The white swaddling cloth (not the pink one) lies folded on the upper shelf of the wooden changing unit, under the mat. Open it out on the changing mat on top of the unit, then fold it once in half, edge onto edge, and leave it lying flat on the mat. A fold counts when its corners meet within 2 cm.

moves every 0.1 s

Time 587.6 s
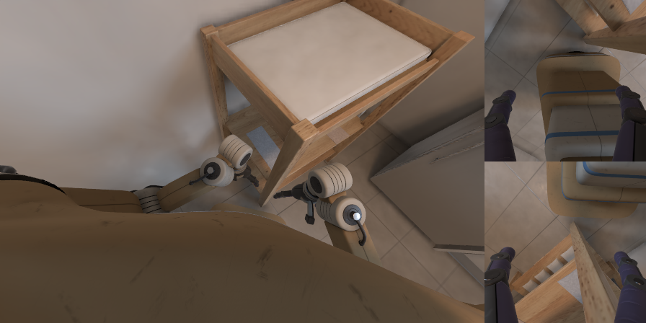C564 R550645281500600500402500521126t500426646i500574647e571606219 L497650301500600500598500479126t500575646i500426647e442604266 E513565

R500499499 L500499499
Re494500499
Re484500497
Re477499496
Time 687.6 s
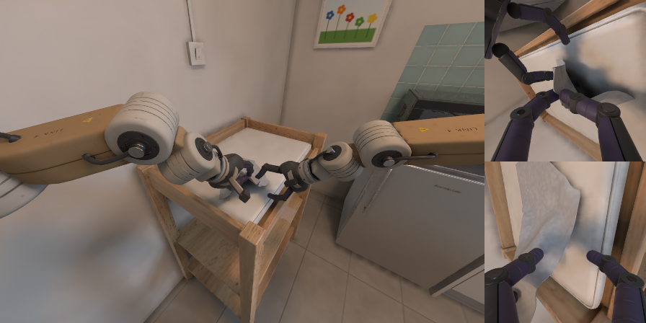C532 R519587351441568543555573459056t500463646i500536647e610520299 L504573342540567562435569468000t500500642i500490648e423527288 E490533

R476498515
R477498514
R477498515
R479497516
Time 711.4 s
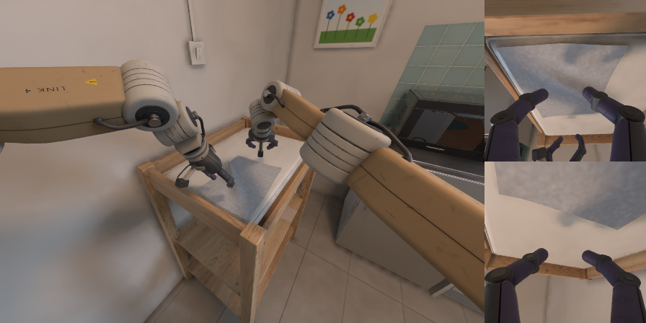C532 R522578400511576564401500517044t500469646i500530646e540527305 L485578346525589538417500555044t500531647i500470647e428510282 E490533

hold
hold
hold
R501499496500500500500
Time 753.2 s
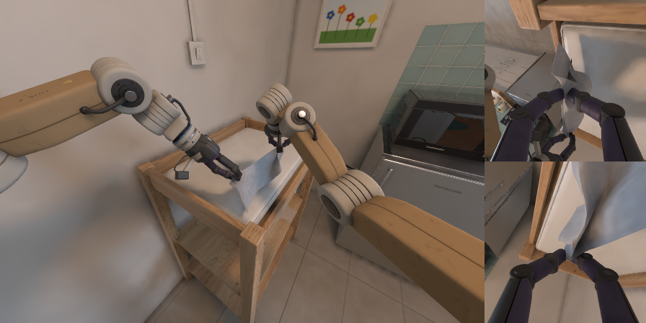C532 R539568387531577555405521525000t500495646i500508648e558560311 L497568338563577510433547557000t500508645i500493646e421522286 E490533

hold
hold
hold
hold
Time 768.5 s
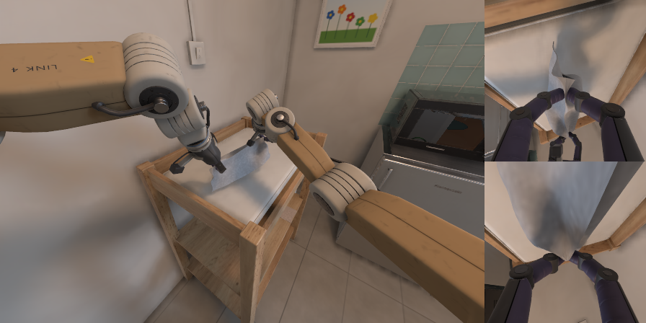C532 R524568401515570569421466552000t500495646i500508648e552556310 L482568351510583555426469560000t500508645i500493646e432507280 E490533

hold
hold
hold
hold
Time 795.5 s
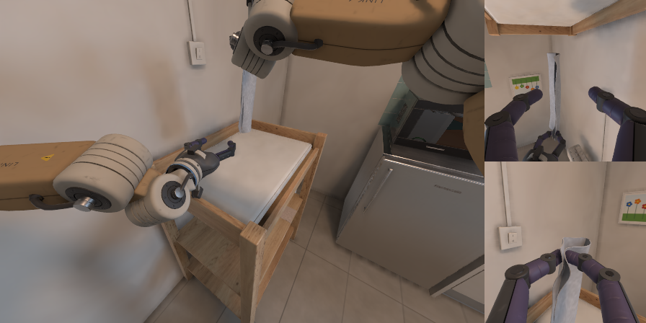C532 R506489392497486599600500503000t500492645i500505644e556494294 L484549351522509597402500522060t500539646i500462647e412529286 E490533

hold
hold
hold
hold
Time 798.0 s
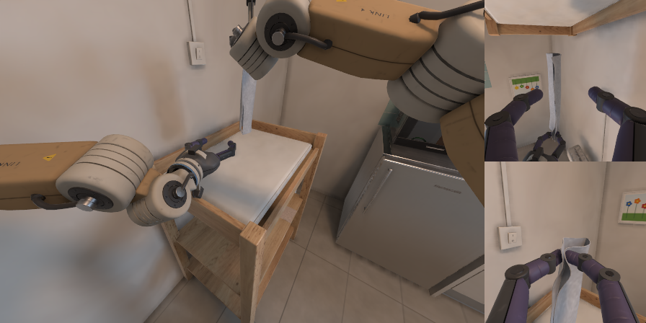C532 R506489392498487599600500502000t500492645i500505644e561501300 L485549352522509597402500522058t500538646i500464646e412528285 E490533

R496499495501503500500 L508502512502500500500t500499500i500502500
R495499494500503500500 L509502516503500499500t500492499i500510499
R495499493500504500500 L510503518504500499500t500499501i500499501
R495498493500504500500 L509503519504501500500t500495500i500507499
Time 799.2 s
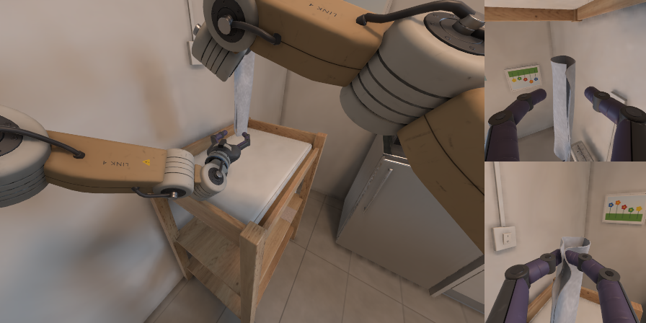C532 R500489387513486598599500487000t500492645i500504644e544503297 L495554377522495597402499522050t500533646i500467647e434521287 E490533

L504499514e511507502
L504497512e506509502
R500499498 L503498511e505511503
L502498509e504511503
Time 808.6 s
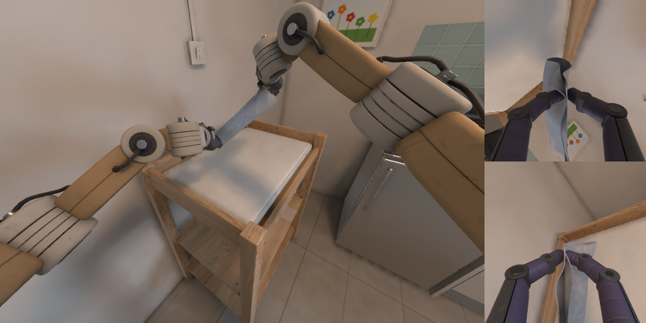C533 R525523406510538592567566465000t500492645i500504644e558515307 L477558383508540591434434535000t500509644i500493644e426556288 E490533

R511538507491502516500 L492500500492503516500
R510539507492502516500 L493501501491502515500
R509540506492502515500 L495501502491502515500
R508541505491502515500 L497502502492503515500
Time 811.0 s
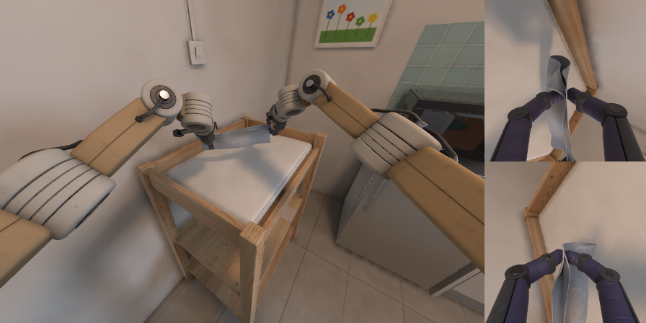C533 R531562413491563578528576442000t500492645i500504644e567532313 L472562386492562578473423558000t500509644i500493644e442536289 E490533

R500518495 L500519496
R501523495 L500523496
R501523494 L501523494
R503521490 L502521490
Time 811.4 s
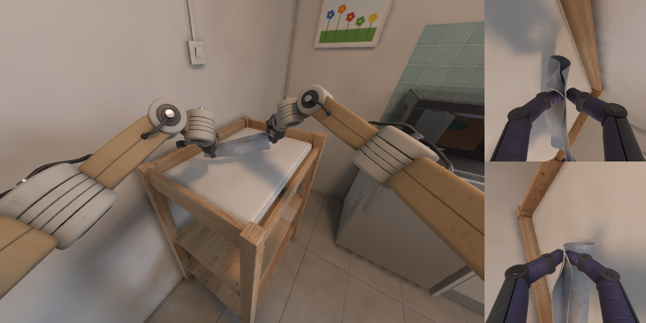C533 R531571411491562578528576442000t500492645i500504644e571539314 L473571384492562578473423558000t500509644i500493644e439543289 E490533

R505519486 L503519487499500500500
R506517483499500499500 L505517484
R507517482498500499500 L506516482498500499500
R507515482498500499500 L506515481
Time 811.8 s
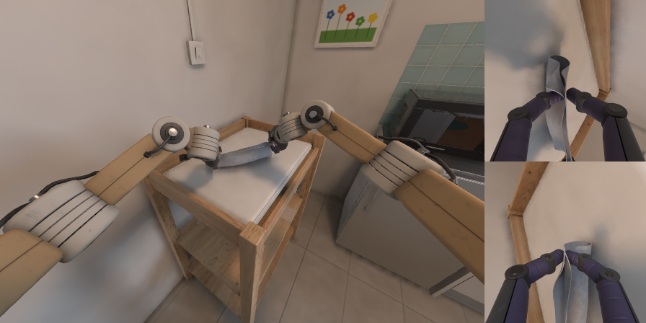C533 R534580405492563577528576441000t500492645i500504644e579546314 L475579379492563577472424559000t500509644i500493644e437551289 E490533

R507515482497500499500e511515498 L507515481498500499500
R508514481497500499500 L508514481497500499500
R508513480497500499500 L508513480497500499500
R508511480498500499500 L508512480497500499500
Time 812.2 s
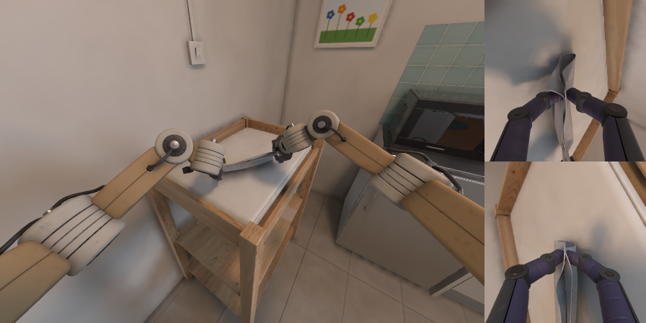C533 R537586399493566575529573439000t500492645i500504644e585552312 L478585372493565575471426561000t500509644i500492644e438558288 E490533

R508510480498500499500 L508511479
R508509481497500499500 L507509480498500499500
R507506483 L506507483498500499500
R503503489 L503503489
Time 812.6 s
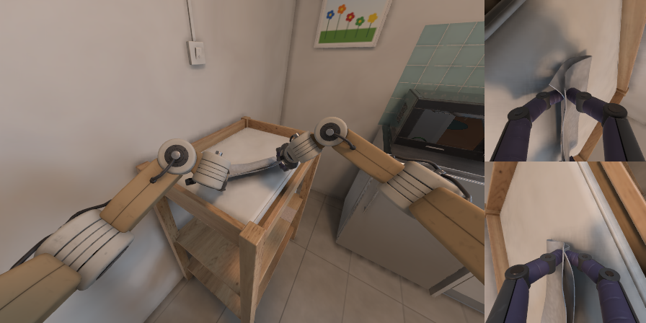C532 R541591390493568573530571437000t500492645i500504644e589555311 L482591364494568573470429564000t500509644i500492644e440564286 E490533

hold
hold
hold
hold
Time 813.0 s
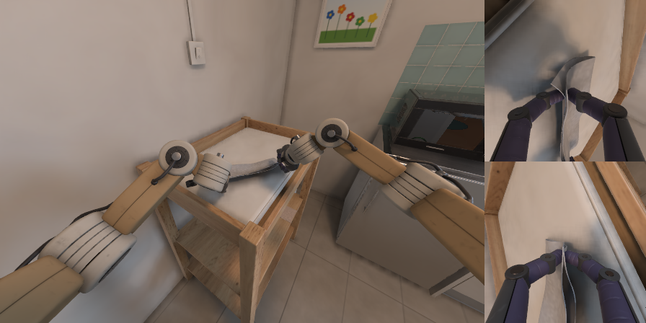C533 R541591390494568573530571436000t500492645i500504644e590555310 L483591363494568573470429564000t500509644i500492644e441564286 E490533

hold
hold
R499498499 L500498498
hold
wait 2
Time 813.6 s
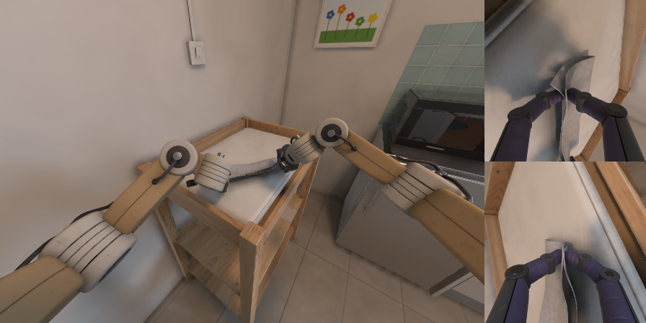C532 R541591390494568573530571436000t500492645i500504644e590555310 L483591363494568573470429564000t500509644i500492644e441564286 E490533

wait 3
Rt500508496i500489495 Lt500492496i500513494
Rt500497499i500503500 Lt500502499i500500499
Rt500489501i500514503 Lt500510501i500489502
Rt500489501i500516503 Lt500511502i500487503
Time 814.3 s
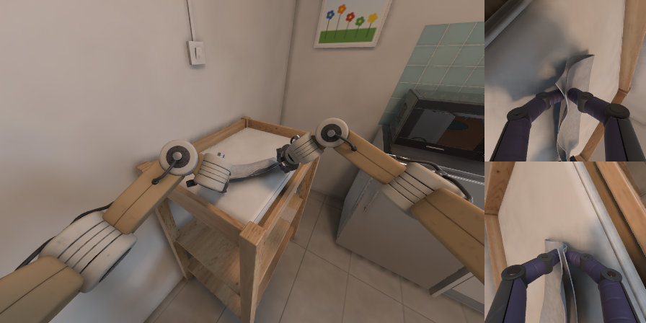C532 R541591390494568573530571436005t500487645i500508644e590555310 L483591363494568573470429564005t500513644i500491644e441564286 E490533

Lt500509502i500488502
Ri500506501 Lt500503501i500495501
Rt500499500
Le499502499
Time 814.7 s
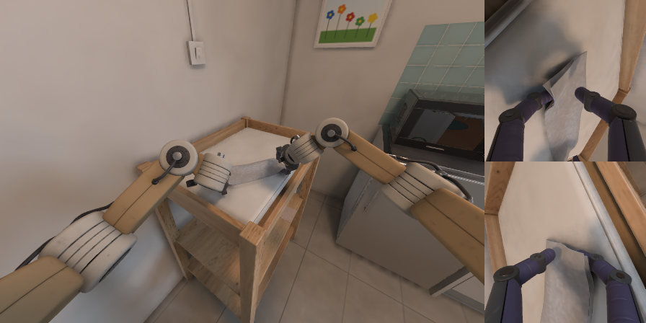C532 R541591390494568573530571436024t500479646i500520647e590555310 L483591363494568573470429564024t500521646i500480647e441564286 E490533

L499498498e500510496
R499498498 Le501517493
Le500519493
Le498518493
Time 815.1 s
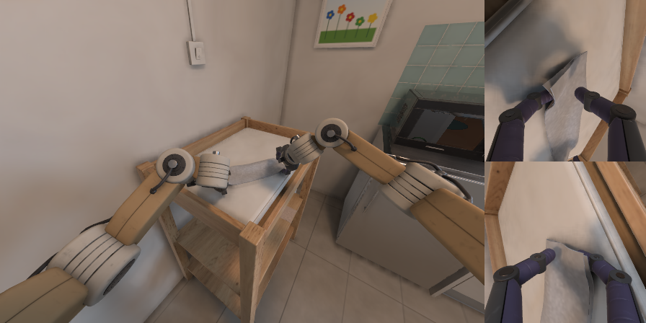C532 R541591390494568573530571436025t500479646i500520647e590555310 L483591363494569572470430565024t500520646i500480647e442571283 E490533

Le497515493
Le497513493
Le497510495
Le498508496
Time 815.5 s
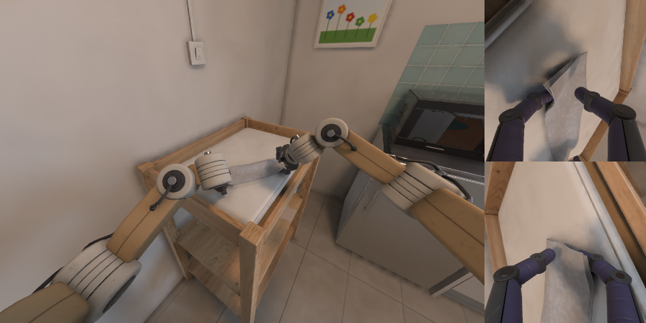C532 R541591390494568573530571436025t500479646i500520647e590555311 L483591363494569572470430565024t500520646i500480647e442577280 E490533

Le498507496
hold
Le501503498
hold
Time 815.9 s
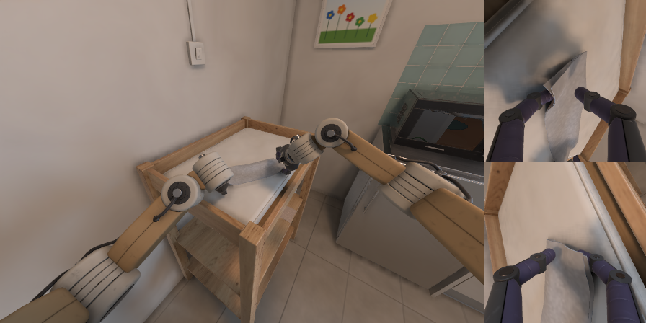C532 R541591390494568573530571436025t500479646i500520647e590555311 L483591363494569573471429564024t500520646i500480647e441580279 E490533

R501498496 L500499495
R503497490 L503498490
R505497484 L505498485
R507497483e508498497 L507497483
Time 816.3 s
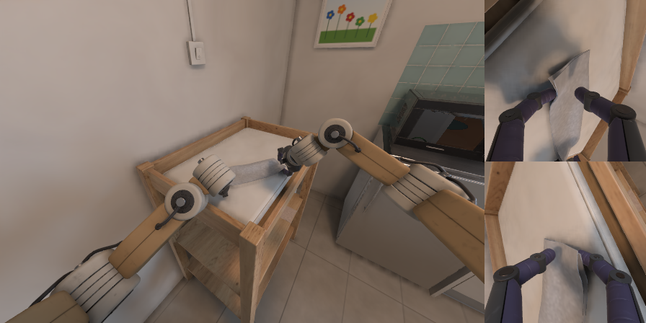C532 R542591387494568573530571436025t500479646i500520647e592556310 L484591360494568573470429564024t500520646i500480647e441581278 E490533

R507496484e509491498 L506496484
R506493484e509487499 L506494485
R505488484e508481500 L506488485e504496503
R504478485e509468500 L506478486
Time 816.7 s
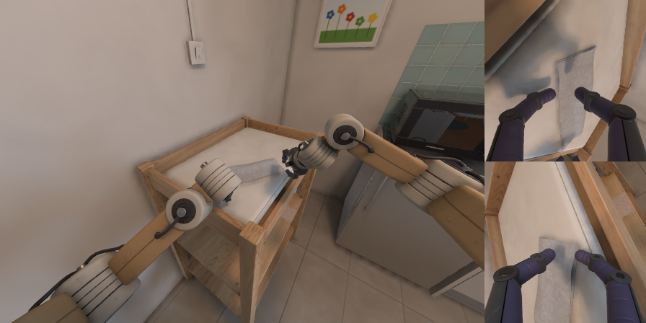C532 R545588380494568573530571437025t500479646i500520647e597550309 L487588353494568573470429564024t500520646i500480647e441581278 E490533

R504470487e507456498 L505471487
R504465490499500499500e504453497 L503465490
R503464493e501459496 L502465493
R502470495e499470496 L501471495
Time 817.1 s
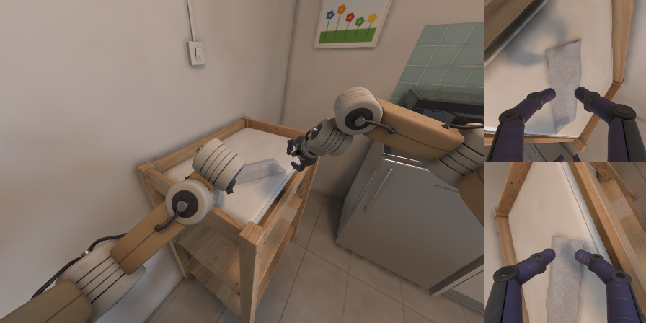C532 R547576377494568573531571437025t500479646i500520647e599532308 L489575349494568573470429564024t500520646i500480647e445575281 E490533

R500478497e498480497 L500479497
R499488498e498491499 L500489498
Re498496500 L499495499
hold
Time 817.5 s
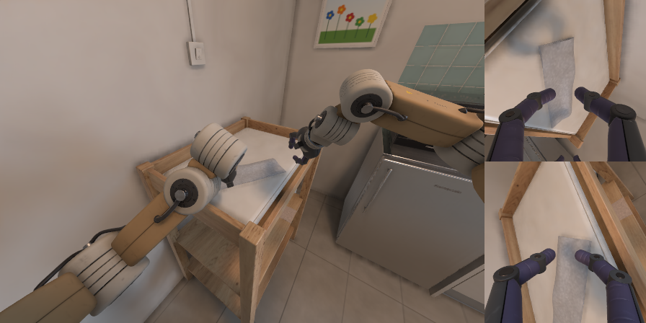C532 R547570376494568573531571436025t500479646i500520647e599527307 L489570349494568573470429564024t500520646i500480647e446572282 E490533

hold
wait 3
L499500500
hold
hold
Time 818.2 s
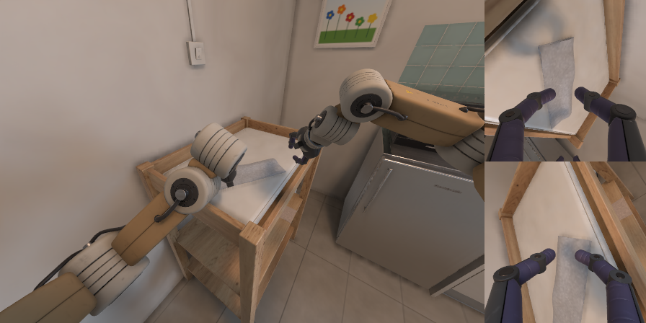C532 R547570376494569573531571436025t500479646i500520647e599526306 L489570349494568573470429564024t500520646i500480647e446572282 E490533

hold
R500486498504500502500t500490500i500510500 L499487498503500501500t500510500i500490500
R500475498507500504500e508488493 L499475498507500503500t500511500
R499469498509500504500e509481490 L500469498509500504500
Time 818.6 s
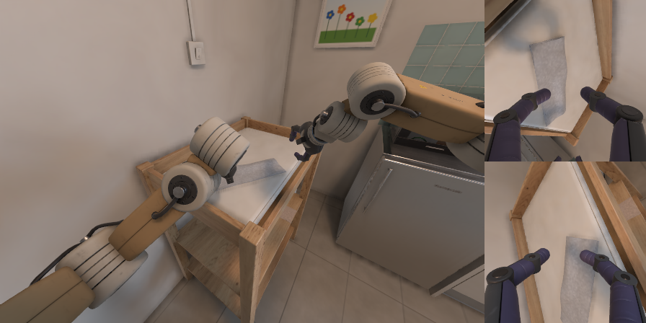C532 R548564376492563577528576441041t500470646i500528647e601524305 L489564349492563577473424559041t500530646i500472647e446570283 E490533

R499469498510500504500e509481489 L499469498510500505500e494480508
R499472498509500504500e508484490 L499472498509500504500
R499477498507500504500e506487491 L499477498507500503500
R499486498 L499487498504500502500
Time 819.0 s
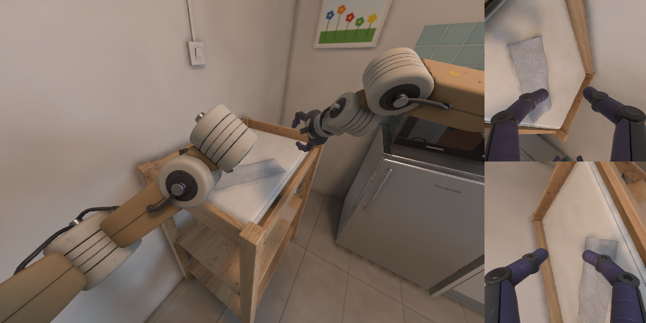C532 R547553376489553584523584450044t500469646i500530647e604516300 L489553349489553584477416550045t500531646i500470647e444562286 E490533

L499495499
hold
hold
hold
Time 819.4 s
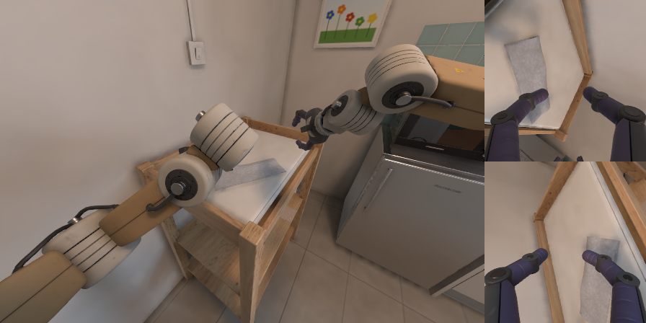C532 R547553376488553584523584450044t500469646i500530647e605516300 L489553349488553584477416549045t500531646i500470647e444561286 E490533

hold
hold
hold
hold
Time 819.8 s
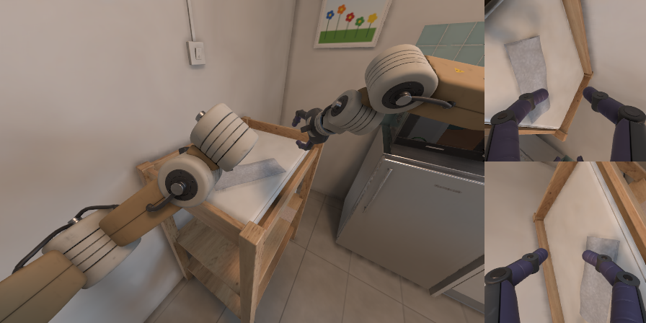C532 R547553376488553584523584450044t500469646i500530647e605516300 L489553349488553584477416549045t500531646i500470647e444561287 E490533

hold
hold
hold
hold
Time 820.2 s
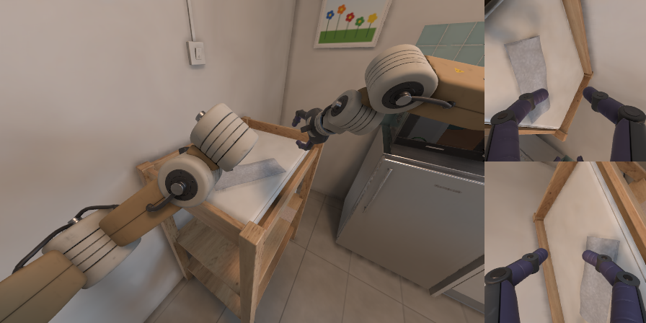C532 R547553376488553584523584450044t500469646i500530647e605516300 L489553349488553584477416549045t500531646i500470647e444561287 E490533

done
